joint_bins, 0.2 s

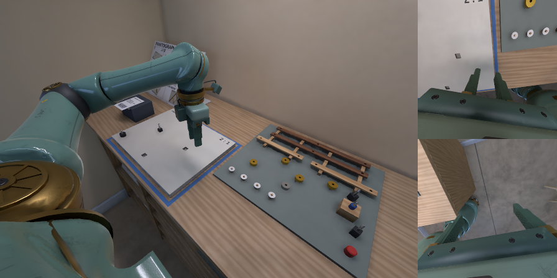R joints 170 83 -133 107 164 -147 83, 380 -469 1098, 0 0 -100, 0 -100 0, 110. L joints 83 74 -60 116 141 -128 68, 422 363 983, -2 -5 -100, -34 -94 6, 32. Torso joints 264. Base. Camera 159 58 1309, 56 53 -63, 69 -73 0

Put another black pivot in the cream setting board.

129 128 128 128 129 127 129 255 147 122 112 131 131 121 133 74 127 128 128 128
